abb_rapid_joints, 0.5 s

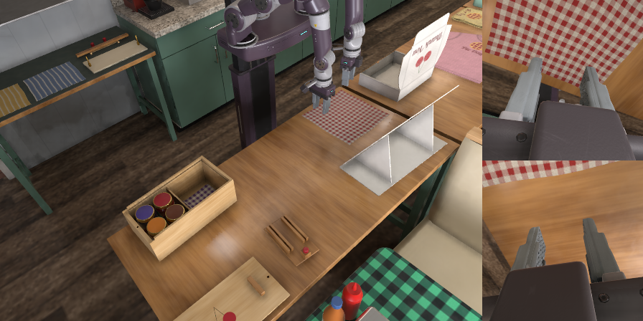R joints -19 57 -2 115 0 11 -73, 407 -72 143, -1 0 -100, 100 3 -1, 43. L joints -13 31 29 108 2 11 28, 381 116 178, 0 -1 -100, 30 -95 1, 43. Torso joints 854. Base. Camera 1223 -981 1092, -60 36 -71, 60 79 -10
T_ROB_R: MoveAbsJ [-18.7,57.1,-2.4,114.9,-0.1,10.7,-73.1], vmax, fine, tool0;
T_ROB_R: g_MoveTo 43.0;
T_ROB_L: MoveAbsJ [-12.6,31.3,29.3,107.7,2.0,11.4,28.4], vmax, fine, tool0;
T_ROB_L: g_MoveTo 43.3;
Set_torso [854.0];
Set_base [0.0,0.0,0.0];

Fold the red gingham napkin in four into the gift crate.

T_ROB_R: MoveAbsJ [-21.3,60.4,-2.0,111.8,0.5,10.0,-71.1], vmax, fine, tool0;
T_ROB_L: MoveAbsJ [-7.5,33.2,30.1,106.7,-0.6,9.9,46.2], vmax, fine, tool0;
T_ROB_L: g_MoveTo 43.5;
Set_base [0.0,0.2,0.0];
